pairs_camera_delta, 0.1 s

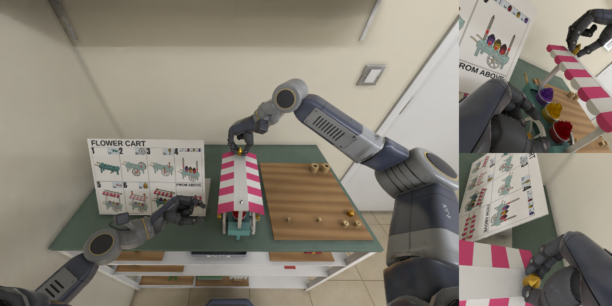R 35 -7 542, 0 75 66, -87 -32 37, 12, tips 15 32 124, 23 59 125, 6 60 125, -10 43 56, -22 42 51. L -89 180 488, 97 21 16, -2 66 -75, 14, tips 15 -26 124, 15 -68 126, 7 -44 74, -10 -40 66, -22 -40 59. Base. Head 0 41. Camera 607, 0 -75 -66

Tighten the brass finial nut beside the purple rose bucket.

R: position x=+1 y=+0 z=+0 rotation rx=-0.1 ry=+7.1 rz=+6.3 grip=-12 thumb thumb_x=+2 thumb_y=+11 thumb_z=-3 index index_x=-1 index_y=-5 index_z=-2 middle middle_x=+1 middle_y=-5 middle_z=-2 ring ring_x=+0 ring_y=+0 ring_z=+0 little little_x=+1 little_y=-1 little_z=+1 | L: position x=+0 y=+0 z=+0 grip=+1 thumb thumb_x=+0 thumb_y=+0 thumb_z=+0 index index_x=+0 index_y=+0 index_z=+0 middle middle_x=-1 middle_y=+0 middle_z=+0 ring ring_x=+0 ring_y=+0 ring_z=+0 little little_x=+0 little_y=+0 little_z=+0 | base forward=+0 left=+0 turn_left=+0.0
